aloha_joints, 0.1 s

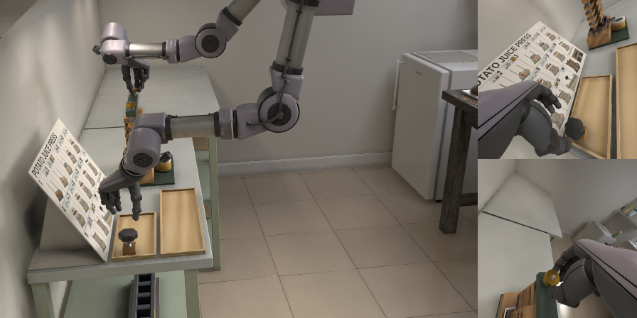R joints 36 3 54 -32 -104 109, 542 -399 283, -1 0 -100, -42 -91 0, 17, tips 14 30 124, 22 66 125, 5 58 123, -12 43 56, -28 40 50. L joints 5 1 82 27 -59 -45, 481 212 126, 0 0 -100, -79 61 0, 54, tips 15 -12 124, 24 -81 125, 5 -81 125, -11 -40 66, -27 -38 59. Torso joints 710. Base. Camera 205 1438 757, -1 -93 -37, -100 2 -2
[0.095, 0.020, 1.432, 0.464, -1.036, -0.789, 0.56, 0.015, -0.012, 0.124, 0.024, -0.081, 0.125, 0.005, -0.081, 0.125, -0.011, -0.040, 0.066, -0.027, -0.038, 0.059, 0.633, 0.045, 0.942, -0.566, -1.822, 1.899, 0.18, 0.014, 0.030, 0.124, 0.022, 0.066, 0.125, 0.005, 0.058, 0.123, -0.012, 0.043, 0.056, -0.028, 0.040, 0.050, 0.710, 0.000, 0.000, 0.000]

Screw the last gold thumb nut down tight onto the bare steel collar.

[0.099, 0.019, 1.429, 0.464, -1.035, -0.789, 0.56, 0.015, -0.012, 0.124, 0.024, -0.081, 0.125, 0.005, -0.080, 0.125, -0.012, -0.041, 0.065, -0.027, -0.038, 0.059, 0.648, 0.047, 0.921, -0.562, -1.815, 1.909, 0.02, 0.024, 0.045, 0.119, 0.020, 0.054, 0.121, 0.005, 0.058, 0.122, -0.012, 0.043, 0.056, -0.028, 0.040, 0.050, 0.710, 0.000, 0.000, 0.000]
